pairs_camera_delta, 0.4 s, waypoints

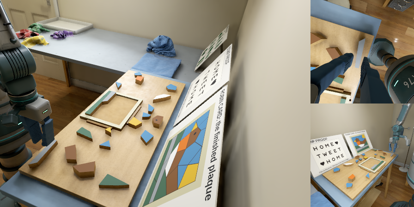R -357 106 608, -9 81 58, -94 -26 23, 25. Camera 554, 9 -81 -58

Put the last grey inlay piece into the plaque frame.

position x=-6 y=+18 z=+2 rotation rx=+0.1 ry=-3.6 rz=-2.5
